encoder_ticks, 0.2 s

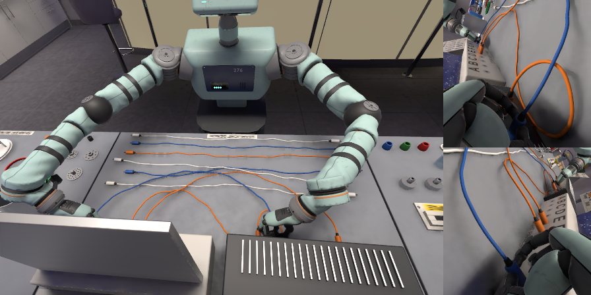R joints 78 58 -48 40 144 -98 -72, 660 -368 36, 28 0 -96, 0 100 0, 2, tips 16 28 90, 18 47 91, 5 38 53. L joints 81 53 -59 75 122 -64 -51, 655 144 36, 38 -1 -92, 1 100 0, 2, tips 15 -28 91, 16 -48 91, 5 -38 52. Torso joints 177. Base. Camera 857 60 634, -65 -10 -75, -8 99 -6
2930,2705,1506,2499,3687,931,1234,2,16,28,90,18,47,91,5,38,53,2965,2652,1371,2896,3432,1322,1468,2,15,-28,91,16,-48,91,5,-38,52,177,0,0,2048

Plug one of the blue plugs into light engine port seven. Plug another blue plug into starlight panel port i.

2930,2704,1506,2499,3687,930,1234,0,17,43,82,19,35,83,5,38,52,2965,2653,1372,2897,3432,1323,1468,0,17,-42,83,18,-35,83,5,-38,52,177,0,0,2048
